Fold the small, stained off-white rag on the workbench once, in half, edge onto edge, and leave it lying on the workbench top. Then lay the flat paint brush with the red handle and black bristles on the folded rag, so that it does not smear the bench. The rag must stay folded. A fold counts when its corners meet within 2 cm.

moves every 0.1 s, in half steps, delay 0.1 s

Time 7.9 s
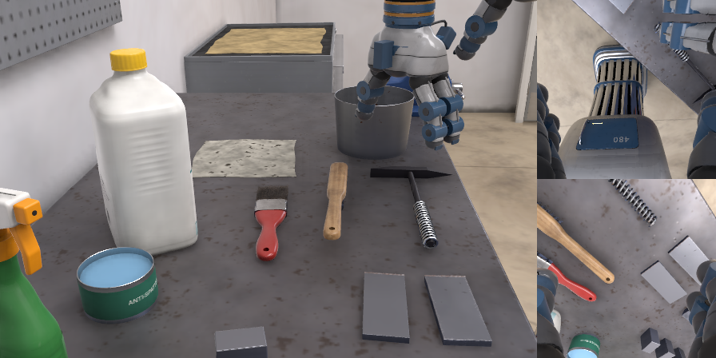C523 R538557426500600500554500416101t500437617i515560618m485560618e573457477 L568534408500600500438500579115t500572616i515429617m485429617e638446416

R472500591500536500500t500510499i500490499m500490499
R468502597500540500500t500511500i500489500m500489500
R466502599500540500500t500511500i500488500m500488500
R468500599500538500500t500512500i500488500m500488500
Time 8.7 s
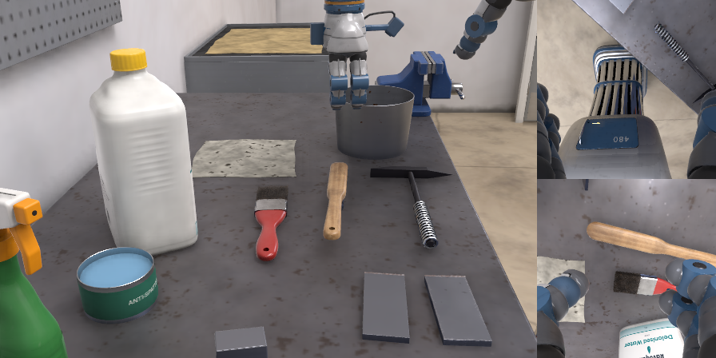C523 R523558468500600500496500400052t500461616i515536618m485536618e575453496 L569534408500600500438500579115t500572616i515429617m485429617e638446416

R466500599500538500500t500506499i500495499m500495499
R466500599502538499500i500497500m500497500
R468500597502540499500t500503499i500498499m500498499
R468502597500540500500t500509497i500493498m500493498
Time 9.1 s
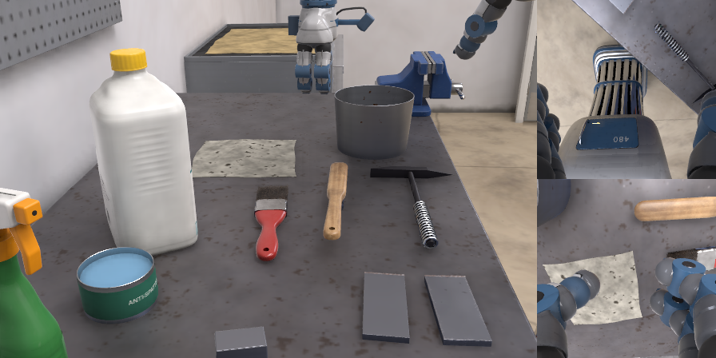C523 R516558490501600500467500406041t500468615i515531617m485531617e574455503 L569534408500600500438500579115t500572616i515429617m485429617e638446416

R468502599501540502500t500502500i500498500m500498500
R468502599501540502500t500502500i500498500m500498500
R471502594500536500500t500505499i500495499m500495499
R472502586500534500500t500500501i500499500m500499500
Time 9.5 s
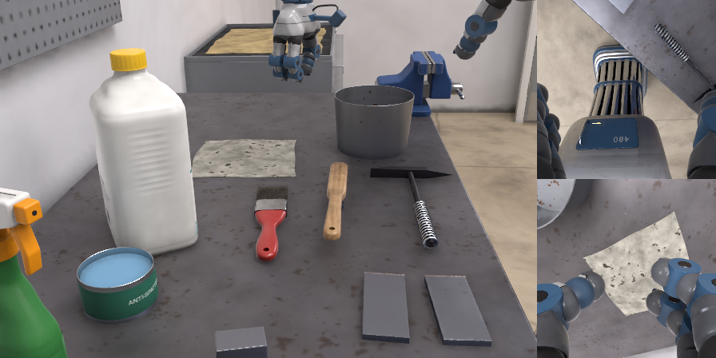C523 R508558511500600500440500420032t500472615i515527617m485527617e572459510 L569534408500600500438500579115t500572616i515429617m485429617e638446416

R477500572500530500500t500498501i500501501m500501501
R482500552500522500500
R488500530501512502500
R496500512
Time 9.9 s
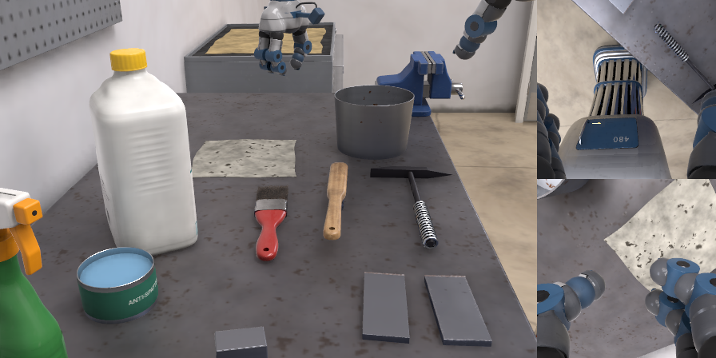C523 R504559523500600500427500431034t500471616i515528617m485528617e569464513 L569534408500600500438500579115t500572616i515429617m485429617e638446416

hold
hold
R501516502
R501536504
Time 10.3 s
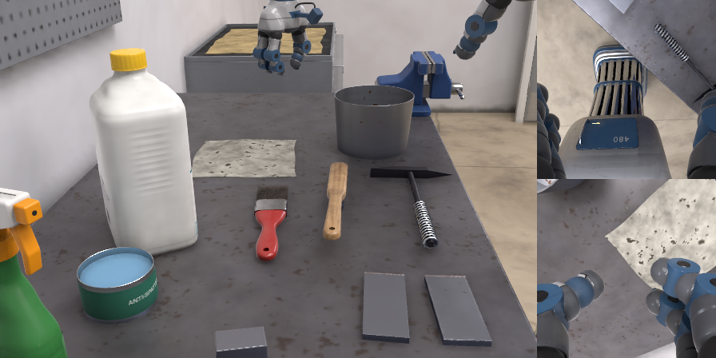C523 R504560524500600500427500431035t500471616i515528617m485528617e569464513 L569534408500600500438500579115t500572616i515429617m485429617e638446416

R500554506
R499564509501500497500
R499566509
R499562507
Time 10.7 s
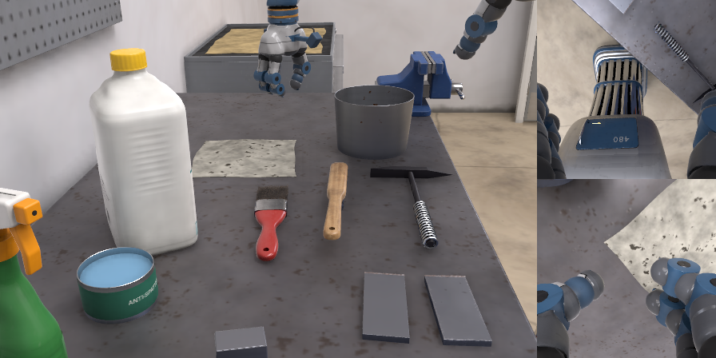C523 R504573525501600500427501431035t500470616i515528617m485528617e564472514 L568534408500600500438500579115t500572616i515429617m485429617e638446416

R500548506
R501534504
R501516502
hold
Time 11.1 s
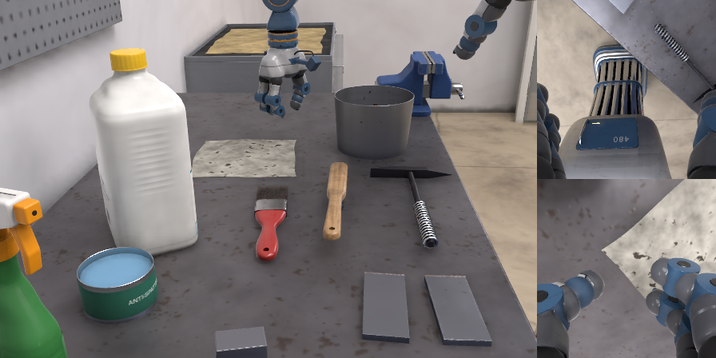C523 R504582526501600500427501431035t500470616i515528617m485528617e561477515 L569534408500600500438500579115t500572616i515429617m485429617e638446416

hold
R502500499
R502502499
R501516502
R499532503
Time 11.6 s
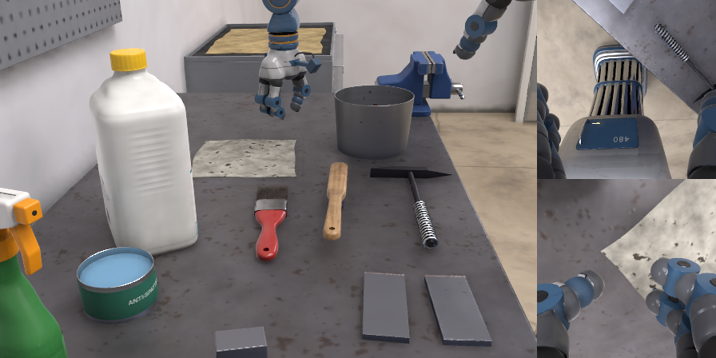C523 R504583526501600500427501431035t500470616i515528617m485528617e561478515 L569534408500600500438500579115t500572616i515429617m485429617e638446416

R499542503499500503500
R501544502
R500538500
R500532500
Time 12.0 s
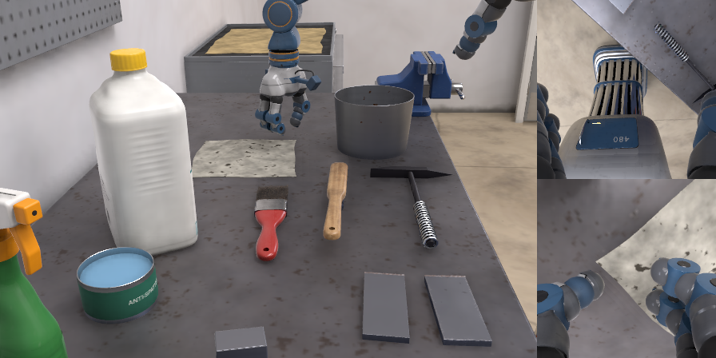C523 R503592527500600500427500431035t500470616i515528617m485528617e558484516 L569534408500600500438500579115t500572616i515429617m485429617e638446416

R501526502
R501520502
hold
R500502500
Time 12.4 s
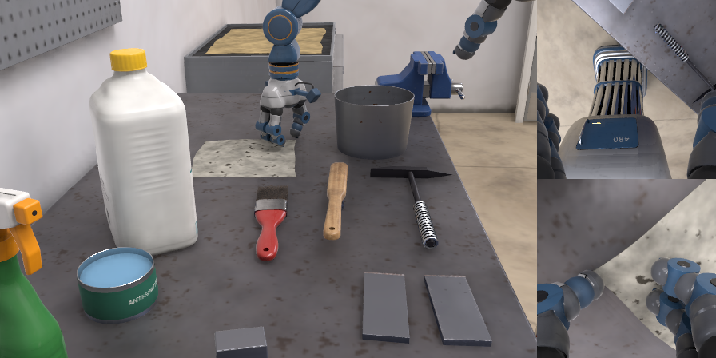C523 R504597527500600500427500431035t500470616i515528617m485528617e557488516 L568534408500600500438500579115t500572616i515429617m485429617e638446416

hold
hold
hold
R502502499
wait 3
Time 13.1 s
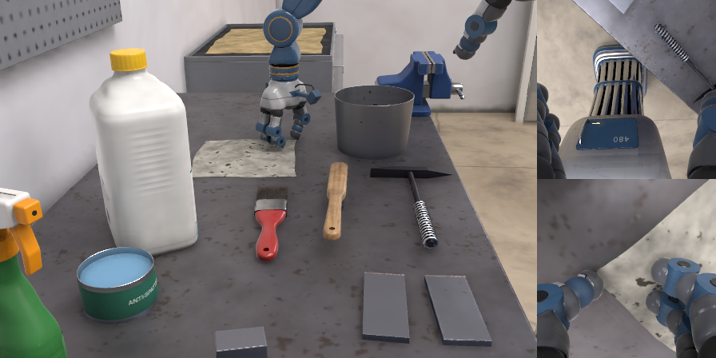C523 R504597527500600500427500431035t500470616i515528617m485528617e557488516 L569534408500600500438500579115t500572616i515429617m485429617e638446416

hold
R498500501t500504500i500495500m500495500
R497500497499500498500
R495500493t500505500i500495500m500495500
R493498494t500505500i500494500m500494500
R493498494t500505500i500494500m500494500
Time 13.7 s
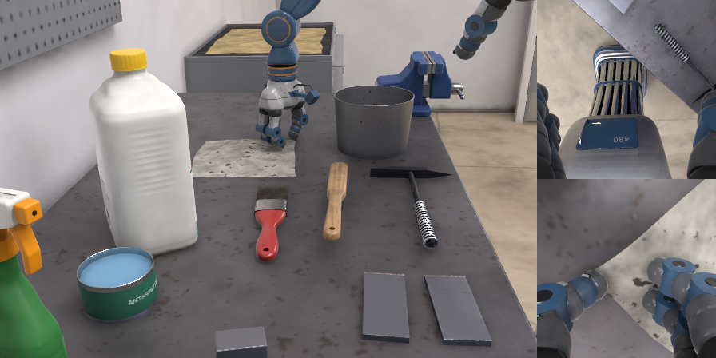C523 R502597526500600500427500431027t500475616i515524618m485524618e557489515 L569534408500600500438500579115t500572616i515429617m485429617e638446416

R493500494t500505500i500494500m500494500
R493500494t500505500i500494499m500494499
R494500496t500505500i500494499m500494499
R494500496t500505500i500494500m500494500
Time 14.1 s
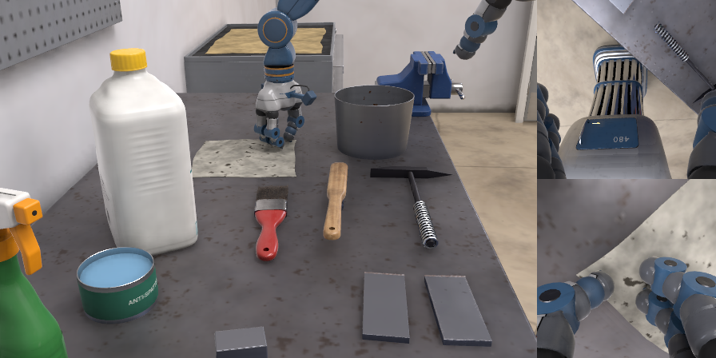C523 R501597524500600500427500431015t500480616i515517618m485517618e556490514 L569534408500600500438500579115t500572616i515429617m485429617e638446416

R495500493t500505500i500494502m500494502
R496498495t500505500i500494502m500494502
Rt500505500i500493501m500493501
R500500500t500505500i500493499m500493499
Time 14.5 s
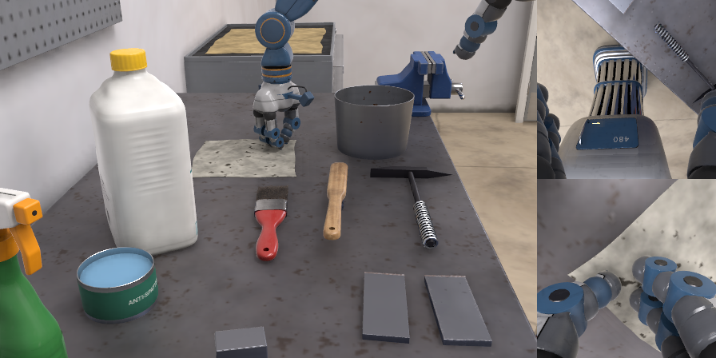C523 R500597523500600500427500431004t500485616i515512620m485512620e556490514 L569534408500600500438500579115t500572616i515429617m485429617e638446416

Rt500505500
Rt500505500
Rt500506500i500497499m500497499
Rt500506500
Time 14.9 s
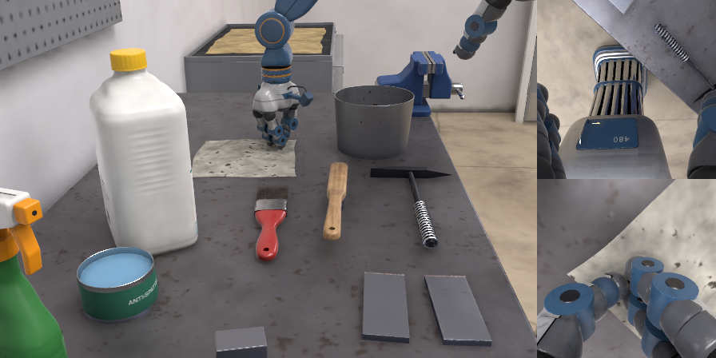C523 R500597523500600500427500431000t500491616i515507619m485507619e556491514 L569534408500600500438500579115t500572616i515429617m485429617e638446416

hold
R500500500t500502499i500502501m500502501
Rt500500498i500501500m500501500
Rt500500498i500499500m500499500
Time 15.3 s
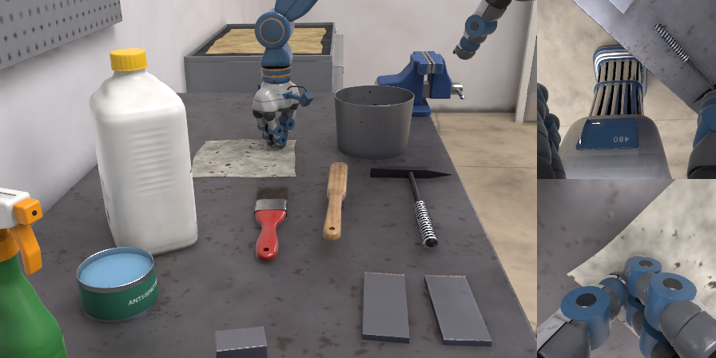C523 R500597523500600500427500431000t500494617i516508619m484508619e556491514 L569534408500600500438500579115t500572616i515429617m485429617e638446416

Rt500501497i500498499m500498499
Rt500506497i500497499m500497499
R503498503t500501500i500501501m500501501
R506498504t500487503i500511501m500511501
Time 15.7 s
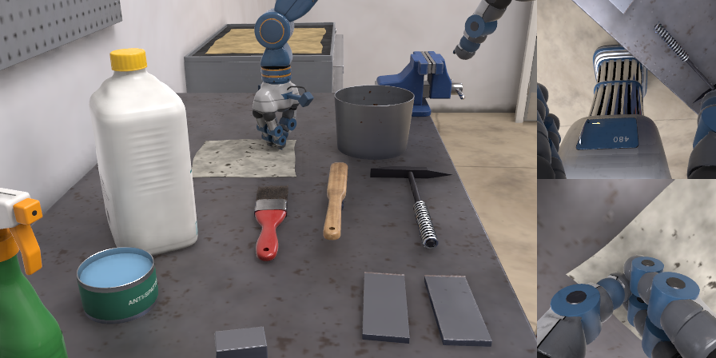C523 R500597523500600500427500431000t500494615i516507619m484507619e556490514 L569534408500600500438500579115t500572616i515429617m485429617e638446416

R507500506503502501500t500480501i499518499m501518499
R507500508t500479500i499520498m501520498
R507498506500500500500
R505498507t500490499i500511499m500511499
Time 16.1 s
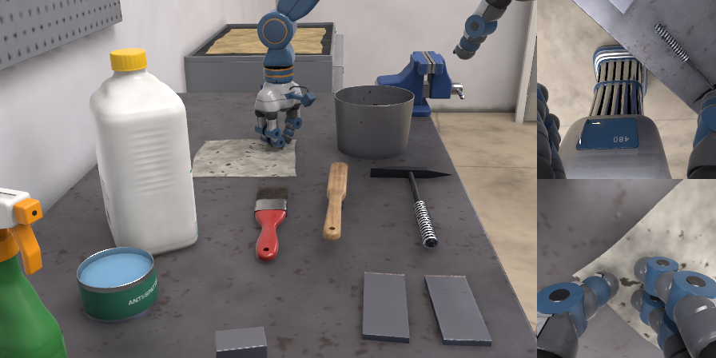C523 R501597525500600501427501432021t500477617i515520618m485520618e556489514 L569534408500600500438500579115t500572616i515429617m485429617e638446416

R505498507
R507498506
R507500506t500499500
R507500508
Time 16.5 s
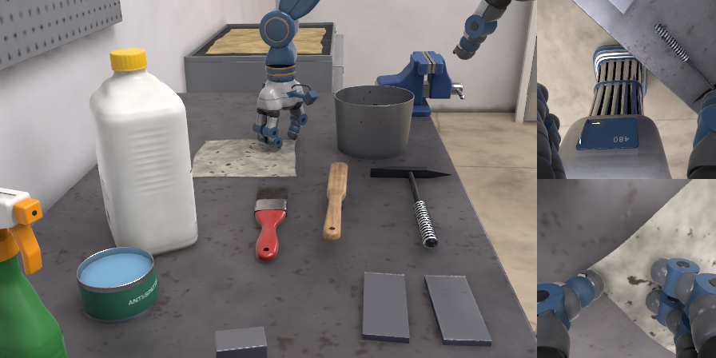C523 R502597526500600500427500432035t500470616i515528618m485528618e557489515 L569534408500600500438500579115t500572616i515429617m485429617e638446416

hold
hold
hold
R502502499
R503506501
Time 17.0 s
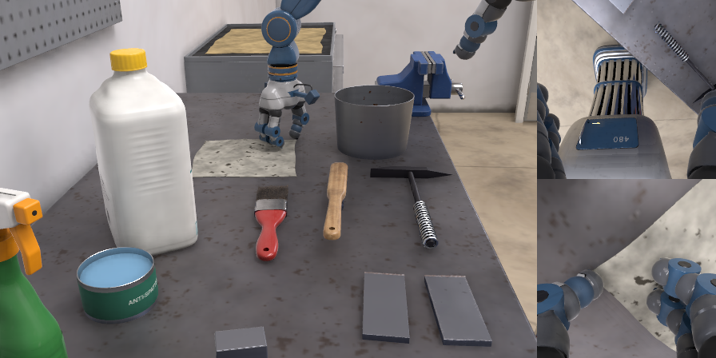C523 R503597527500600500427500432036t500470616i515529618m485529618e557489515 L569534408500600500438500579115t500572616i515429617m485429617e638446416

R501506502498498501500
hold
R500504500
hold
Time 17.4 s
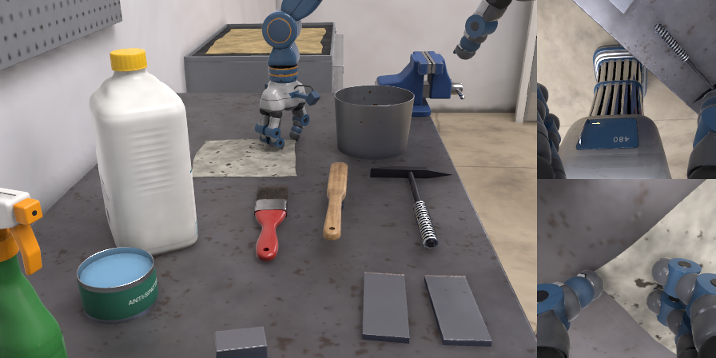C523 R503598527500600500427500431036t500470616i515529618m485529618e557489516 L569534408500600500438500579115t500572616i515429617m485429617e638446416

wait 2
R502506499t500499500
R502506499500500500500
R500508500
hold
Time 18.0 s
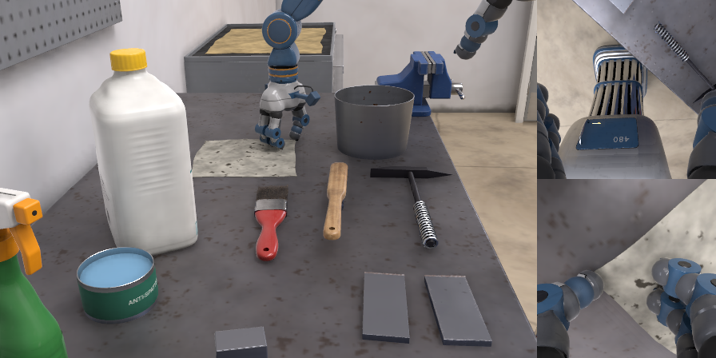C523 R503598527500600500427500431036t500470616i515528617m485528617e557489516 L569534408500600500438500579115t500572616i515429617m485429617e638446416

R502506499
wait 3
R500506500t500503500i500496500m500496500
R497506497t500504500i500495500m500495500
R495506493i500495500m500495500
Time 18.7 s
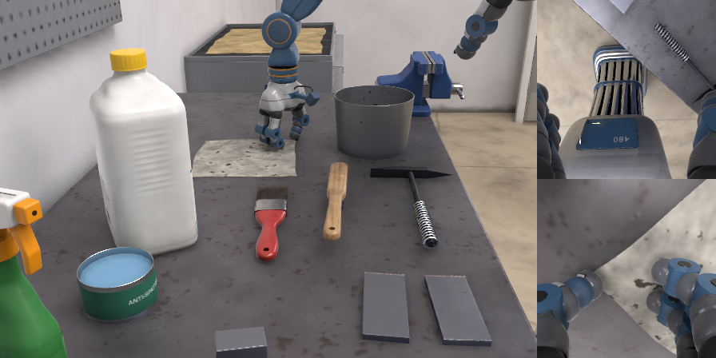C523 R503598527500600500427500431033t500471615i515527617m485527617e557490516 L569534408500600500438500579115t500572616i515429617m485429617e638446416

R495506493t500504500i500495500m500495500
R495506493t500504501i500495500m500495500
R493506494i500495500m500495500
R493506492t500504500i500496500m500496500
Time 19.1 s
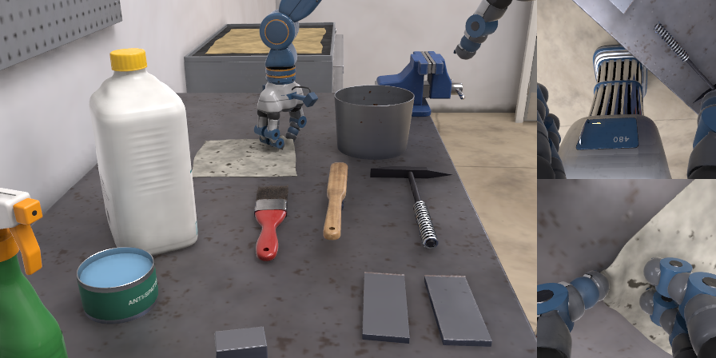C523 R502598526500600500427500431022t500476615i515521617m485521617e556490515 L569534408500600500438500579115t500572616i515429617m485429617e638446416

R494506491t500504500i500495500m500495500
R495506493t500504500i500495500m500495500
R493506494t500503501i500496500m500496500
R493506494t500503501i500495503m500495503
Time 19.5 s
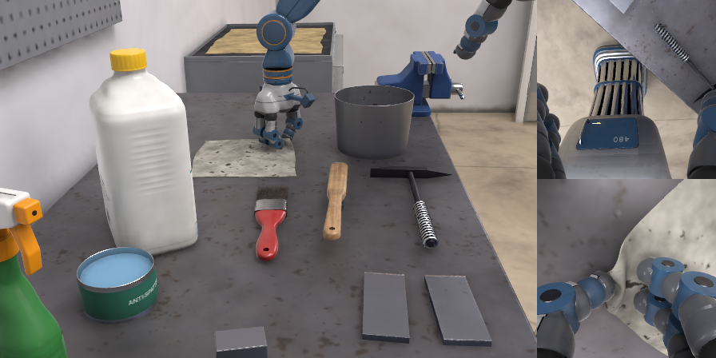C523 R500598524500600500427500431012t500481615i515515617m485515617e556491514 L569534408500600500438500579115t500572616i515429617m485429617e638446416

Rt500503501i500495503m500495503
Rt500504501i500493502m500494502
R502508499t500505500m500496500
Rt500506500i500497500
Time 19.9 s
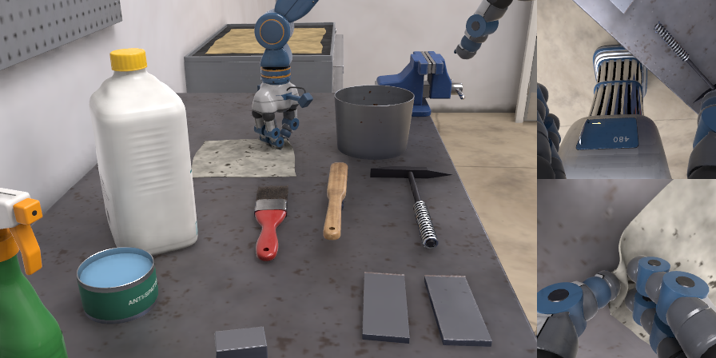C523 R499598524499600500427500431000t500485616i515508619m485508619e556491514 L569534408500600500438500579115t500572616i515429617m485429617e638446416

Rt500506500i500498499m500499500
Rt500506499
Rt500501499
R502508499
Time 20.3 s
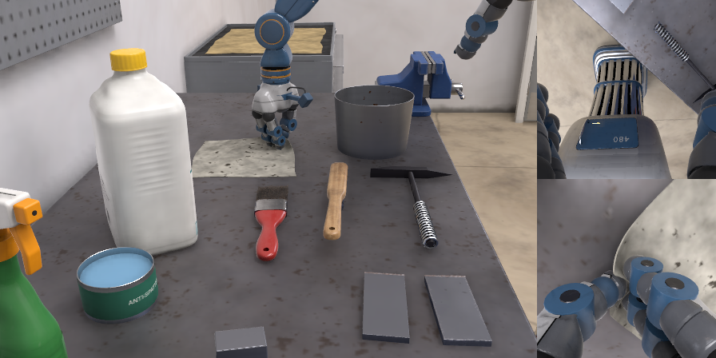C523 R499598524500600500427500431000t500489617i516507619m485507619e556491514 L569534408500600500438500579115t500572616i515429617m485429617e638446416

Rm500503501
hold
Rt500503499i500501501m500502501
Rt500507497i500498499m500498499
R498500494
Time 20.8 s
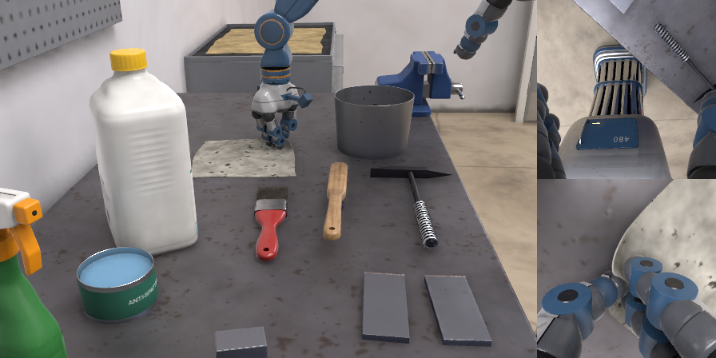C523 R499598524500600500427500431000t500489616i516507619m485506619e556491514 L569534408500600500438500579115t500572616i515429617m485429617e638446416

R487486484
R471470471
R458456461500494500500
R455460451500484500500
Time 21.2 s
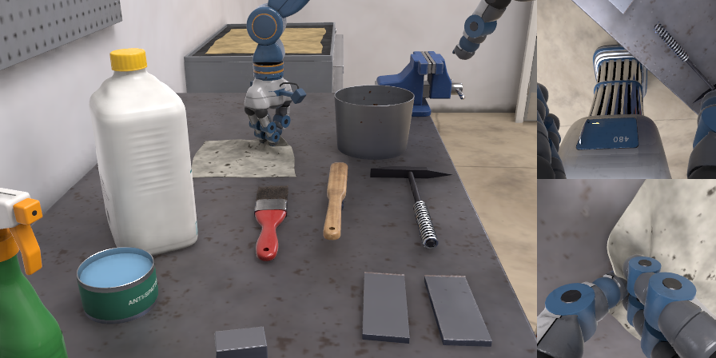C523 R494592518500600500429500430000t500490616i516506619m484507619e555491510 L569534408500600500438500579115t500572616i515429617m485429617e638446416

R450470445500474500500
R457482442500460500500
R474488439500444500500
R490492442500436500500
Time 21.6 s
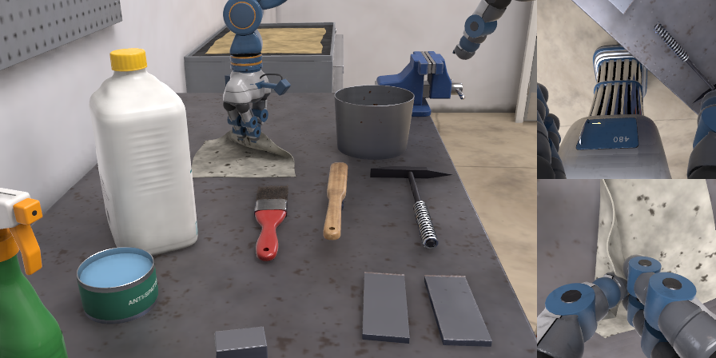C523 R485587505500600500453500412000t500490616i516506619m484507619e552495504 L568534408500600500438500579115t500572616i515429617m485429617e638446416

R503494447500434500500
R512496450500432500500
R519496451498432501500
R530500456498434501500
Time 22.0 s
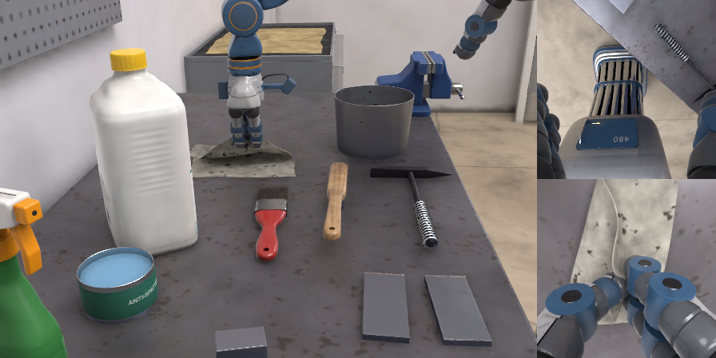C523 R487587493500600500503500400000t500490616i516506619m484507619e553492501 L568534408500600500438500579115t500572616i515429617m485429617e638446416

R536502460500434500500
R541504467500434500500
R544510476500436500500
R545514489500446500500
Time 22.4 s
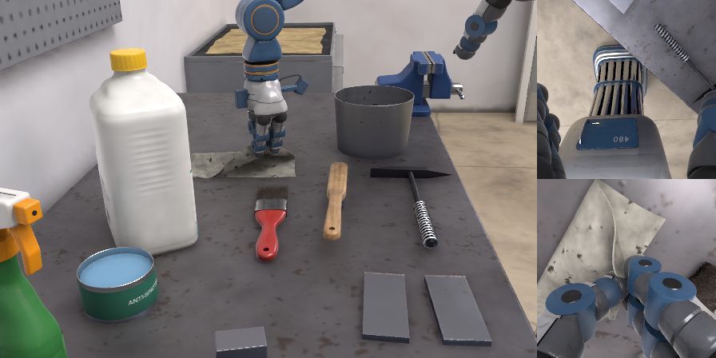C523 R496588486500600500551500414000t500491616i516506619m484507619e555486501 L569534408500600500438500579115t500572616i515429617m485429617e638446416

R542514496499460498500
R530512501499474498500
hold
R503500501
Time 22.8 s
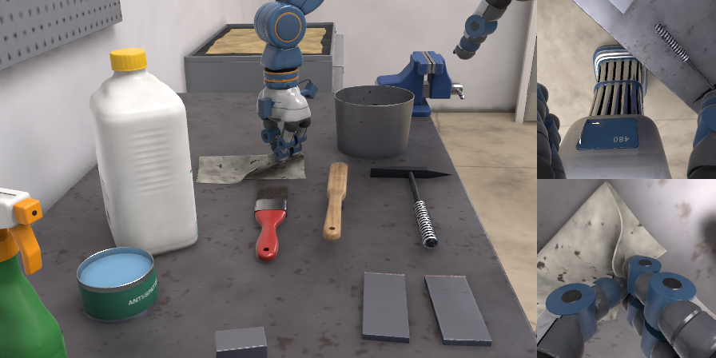C523 R502590485501600500568500427000t500491616i516506619m484507619e556484503 L569534408500600500438500579115t500572616i515429617m485429617e638446416

hold
hold
R502504510
R503506518501500502500
R502508521
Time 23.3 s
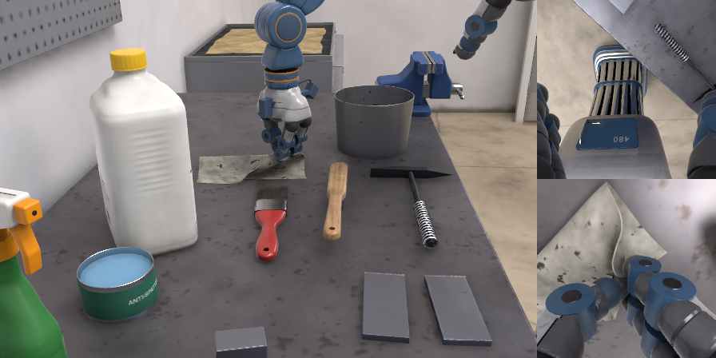C523 R502591487501600500568500427000t500491616i516506619m484507619e556484504 L569534408500600500438500579115t500572616i515429617m485429617e638446416

R503506518
R502504510
hold
hold
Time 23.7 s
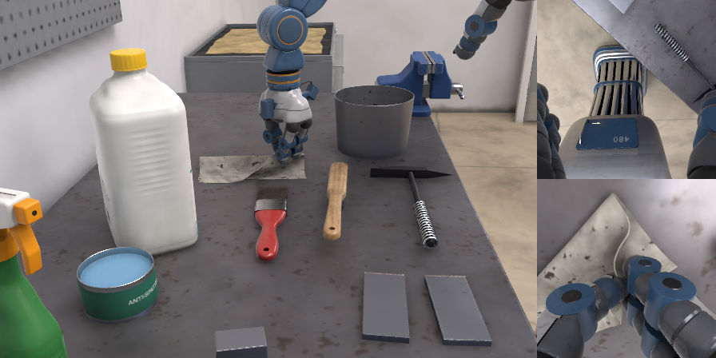C523 R502592490500600500568500427000t500491616i516506619m484507619e556484505 L569534408500600500438500579115t500572616i515429617m485429617e638446416

hold
R503508501
R505518502
R505520502
R504516500500498500500
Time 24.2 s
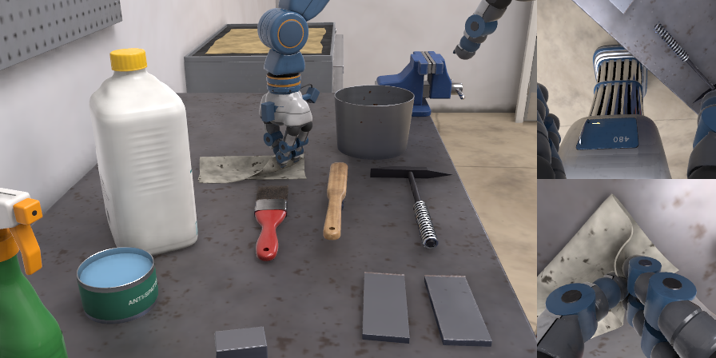C523 R503595490500600500568500427000t500491616i516506619m484507619e555486505 L569534408500600500438500579115t500572616i515429617m485429617e638446416

R502508499
hold
R500500500
hold
hold
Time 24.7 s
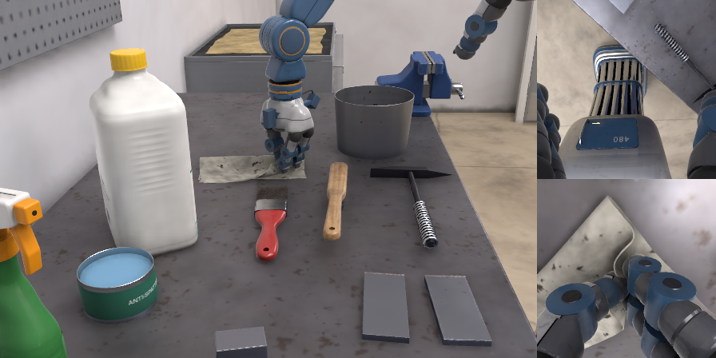C523 R503597490500600500569500427000t500491616i516506619m484507619e555487505 L569534408500600500438500579115t500572616i515429617m485429617e638446416

Rt500499499i499503501m501502501
Rt500490501i499507500m501507500
Rt500484500i499517499m501517499
Ri499517499
Rt500490500
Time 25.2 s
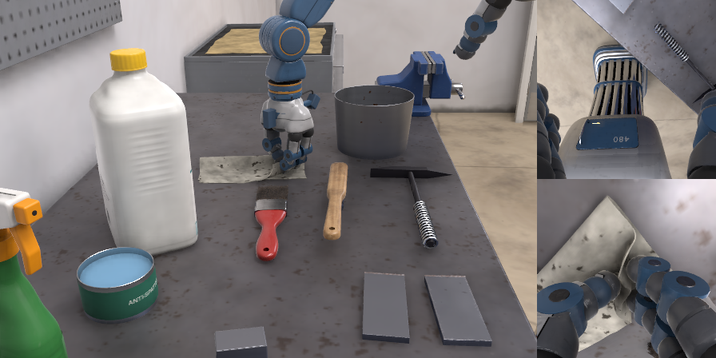C523 R503597490500600500569500427014t500479616i515515618m485516618e555487505 L569534408500600500438500579115t500572616i515429617m485429617e638446416

Ri500510499m500509499
hold
hold
hold
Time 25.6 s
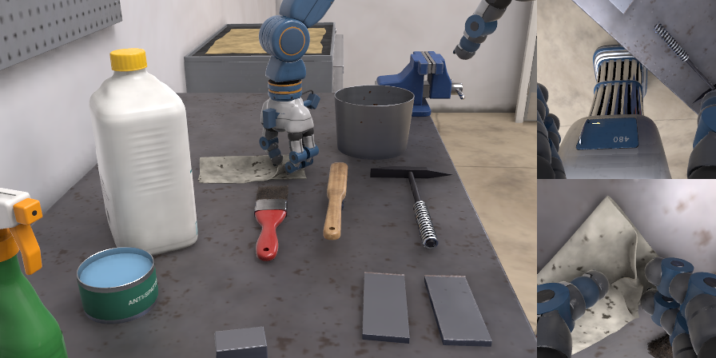C523 R503597490500600500569500427028t500474616i515524617m485524617e555487505 L569534408500600500438500579115t500572616i515429617m485429617e638446416

R501496502
R501476502500498500500
R501458502504492499500
R496460506517468493500
R494472511532444489500
